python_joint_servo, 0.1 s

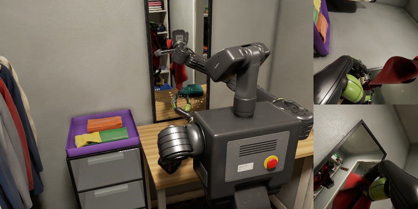R joints 100 -6 -63 75 -14 -91 61, 616 38 1385, 89 -26 -38, 36 -10 93, 0, tips 17 44 122, 21 57 125, 4 55 124, -13 52 121, -27 54 109. L joints 41 -3 -56 68 87 80 32, 602 24 1088, 68 -21 71, -30 -96 0, 41, tips 15 -19 125, 21 -75 126, 4 -75 125, -13 -76 122, -27 -78 109. Torso joints 404. Base. Camera -583 387 1580, 90 -17 -40, -21 -98 -6
right.servo_j([1.747, -0.097, -1.099, 1.303, -0.248, -1.596, 1.063])
right.gripper.move(0.000)
right.move_thumb(0.017, 0.044, 0.122)
right.move_index(0.021, 0.057, 0.125)
right.move_middle(0.004, 0.055, 0.124)
right.move_ring(-0.013, 0.052, 0.121)
right.move_little(-0.027, 0.054, 0.109)
left.servo_j([0.720, -0.055, -0.969, 1.181, 1.526, 1.396, 0.554])
left.gripper.move(0.041)
left.move_thumb(0.015, -0.019, 0.125)
left.move_index(0.021, -0.075, 0.126)
left.move_middle(0.004, -0.075, 0.125)
left.move_ring(-0.013, -0.076, 0.122)
left.move_little(-0.027, -0.078, 0.109)
torso.move(0.404)
base.move(0.000, 0.000, 0.000)

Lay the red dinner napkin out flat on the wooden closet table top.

right.servo_j([1.745, -0.097, -1.100, 1.307, -0.250, -1.597, 1.065])
right.move_thumb(0.017, 0.054, 0.118)
right.move_index(0.020, 0.048, 0.122)
right.move_middle(0.004, 0.054, 0.123)
left.servo_j([0.760, -0.056, -0.993, 1.157, 1.567, 1.406, 0.553])
left.move_index(0.021, -0.075, 0.125)
left.move_ring(-0.013, -0.075, 0.122)
left.move_little(-0.027, -0.077, 0.109)
torso.move(0.406)
